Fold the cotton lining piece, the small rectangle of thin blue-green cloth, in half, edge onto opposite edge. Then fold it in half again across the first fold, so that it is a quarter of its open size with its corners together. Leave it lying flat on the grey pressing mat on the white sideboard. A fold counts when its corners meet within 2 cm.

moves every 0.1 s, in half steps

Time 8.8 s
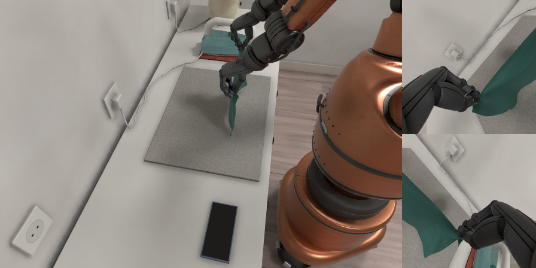C551 R527630444500600500403500523000t512529603i517536603m503536604r489538602e595522428 L516630394500600500597499477000t512469605i518462604m504463605r489462602e579521367

L500500500
hold
hold
hold
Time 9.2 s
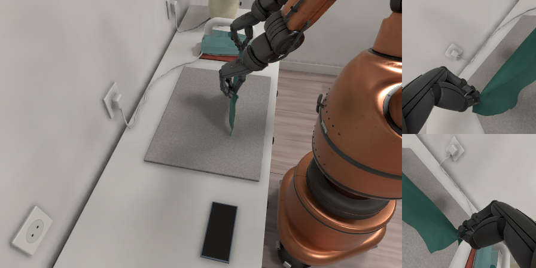C551 R527630444500600500403500523000t512529603i517536603m503536604r489538602e595522428 L516630394500600500597499477000t512469605i518462604m504463605r489462602e579521367

hold
hold
hold
hold
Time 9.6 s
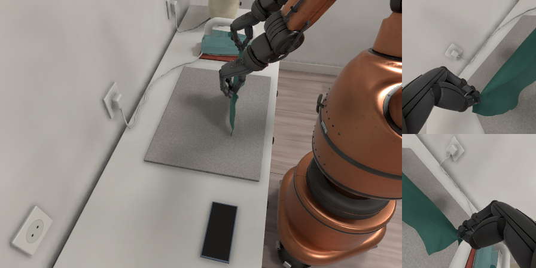C551 R527630444500600500403500523000t512529603i517536603m503536604r489538602e595522428 L516630394500600500597499477000t512469605i518462604m504463605r489462602e579521367

hold
hold
hold
hold
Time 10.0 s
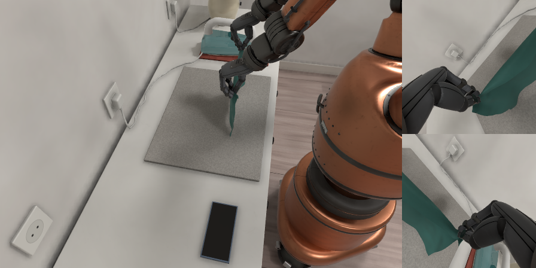C551 R527630444500600500403500523000t512529603i517536603m503536604r489538602e595522428 L516630394500600500597499477000t512469605i518462604m504463605r489462602e579521367

hold
hold
hold
hold
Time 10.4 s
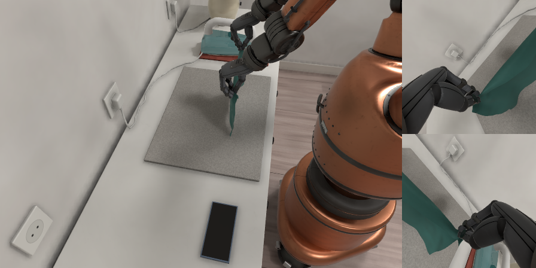C551 R527630444500600500403500523000t512529603i517536603m503536604r489538602e595522428 L516630394500600500597499477000t512469605i518462604m504463605r489462602e579521367

hold
hold
hold
R486510504 L486510504
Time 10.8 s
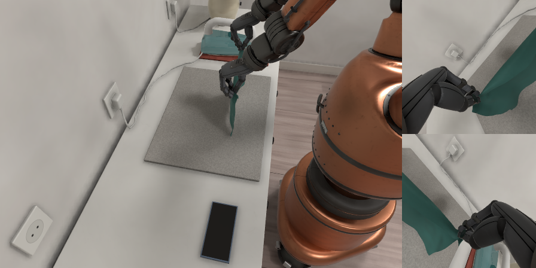C551 R526630444499600500403499523000t512529603i517536603m503536604r489538602e595522428 L516630394500600500597500477000t512469605i518462604m504463605r489462602e579521367

R471522508 L470522506
R455532511 L455532511
R447538512 L447538512
R445544513498502501500 L445544513
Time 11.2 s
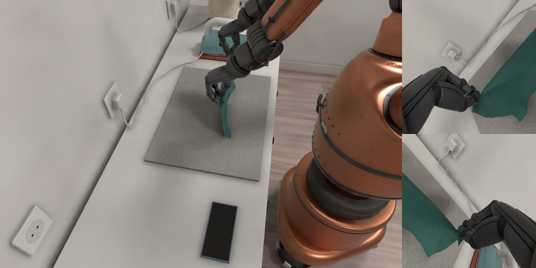C551 R516638447500600500403500523000t512529603i517536603m503536604r489538602e586529430 L505638396501600499597499477000t512469604i518462604m504463605r489462602e571528370

R445546513 L445546513
R445548513 L444548511
R442548512 L443548514
R443548514 L443546514
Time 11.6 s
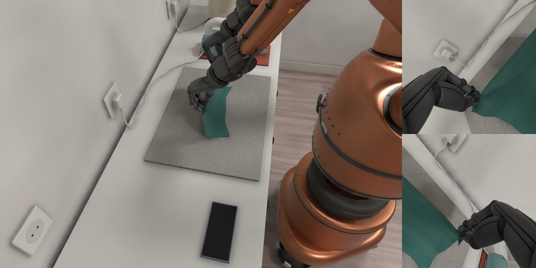C551 R503648450500600500403500524000t512529603i518536603m503536604r489538602e576541434 L493648400501600499597499477000t512469604i518462604m504463605r489462602e561540374

R443546514 L441544515
R441544515 L440544513
R440542513 L440544513
R445538513 L445538513
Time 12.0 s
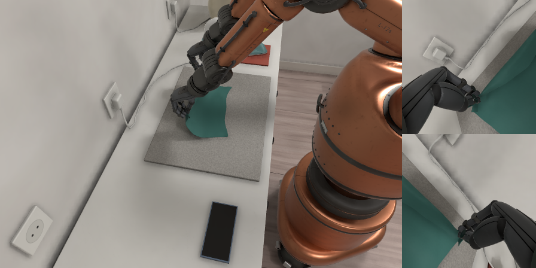C551 R490658453500600500403500524000t512529603i518536603m503536604r489538602e568555438 L480658402501600499597499477000t512469604i518462604m504463605r489462602e554554380

R449532513 L449532513
R457524512 L456524510
R471516508 L470516506
R498506501 L497506499
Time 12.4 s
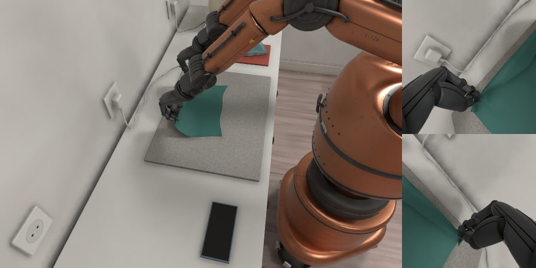C551 R482663455500600500403500524000t512529603i518536603m503536604r489538602e564566442 L472663405501600499597499477000t512469604i518462604m504463605r489462602e551566384

R525500493 L525500493t504468484
R545500487 L545500489
R553504488 L553504488
R557508486 L555508487
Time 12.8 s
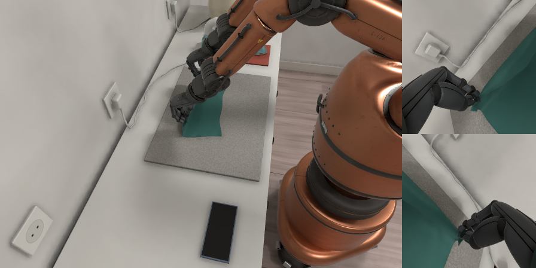C551 R492664453499600500403499524000t512529603i518536603m503536604r489538602e565561438 L481664402500600500597500477000t512469605i518462604m504463605r489462602e551560380

R559510485 L557510486
R560512487e507482466 L558510488
R558514488 L555512487e495486463
R550516489 L547514488e493494468
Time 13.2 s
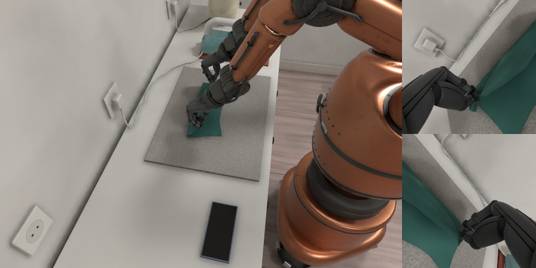C551 R505667450499600500403499524000t512529603i518536603m503536604r489538602e567556431 L493667399500600500597500477000t512468605i518462604m504462605r489462602e551555372

R537514490 L537512490
R520508496 L521508498
R508502499 L506502499
hold
hold
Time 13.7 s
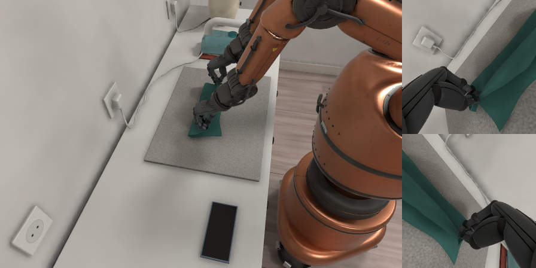C551 R509668449499600500403499524000t512529603i518536603m503536604r489538602e567556429 L497668399500600499597500477000t512468605i518462604m504462605r489462602e550555369

R500500500
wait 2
R501502506500498500500 L514502503500498500500
R500506511500494500500 L528504503500496500500
R501514513502486499500 L533508505501488502500
